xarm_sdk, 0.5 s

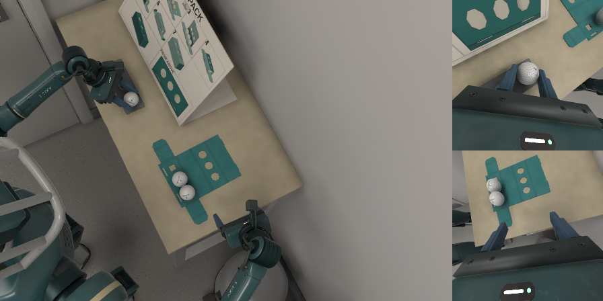R 460 -264 87, 25 59 -77, 92 -39 -1, 88. L 504 176 30, 29 -57 -76, -89 -46 1, 41. Base. Camera 181 -340 1478, 27 14 -95, 68 -73 8
right.set_servo_cartesian([459.7, -264.3, 86.9, -179.5, -39.7, 66.5])
right.set_gripper_position(677)
left.set_servo_cartesian([503.8, 176.4, 30.1, 179.2, -40.1, -61.9])
left.set_gripper_position(319)
base.move(0.0, 0.0, 0.0)

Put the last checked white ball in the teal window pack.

left.set_servo_cartesian([501.9, 165.7, 66.0, 179.2, -40.1, -66.5])
left.set_gripper_position(272)
base.move(0.0, 0.1, 0.0)
